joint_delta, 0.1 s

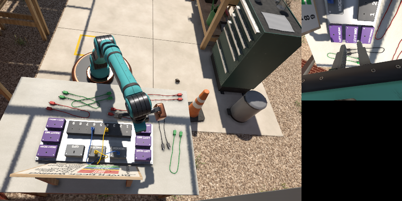R joints -31 31 44 4 103 -83, 806 459 1077, -2 7 -100, -91 -42 -1, 26. Camera 1151 457 1889, -53 4 -85, -15 98 14

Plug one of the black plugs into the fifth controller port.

R444513519396466329503
